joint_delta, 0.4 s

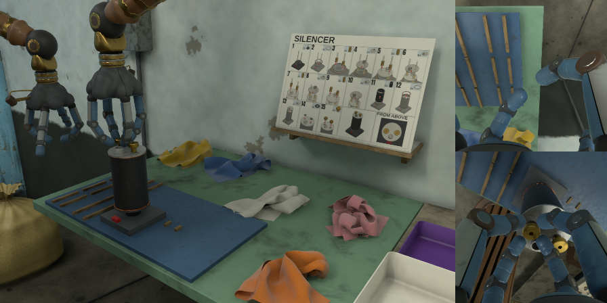R joints 19 83 -118 108 73 -66 -160, 523 28 238, 0 0 -100, -26 -97 0, 29, tips 0 -24 179, 25 0 179, 0 24 179, -25 0 179. L joints 65 78 -126 114 61 -63 15, 513 325 170, 0 0 -100, -70 71 0, 24, tips 0 22 163, 146 0 157, 0 -22 163, -146 0 158. Torso joints 620. Base. Camera -64 -776 540, 74 58 -33, 61 -79 0

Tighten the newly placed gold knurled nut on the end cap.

R504493507499498491555493t500502499i497500499m500496499r507500500 L500500500500500500500501t500500500i499500501m500500500r501500500 B500500500
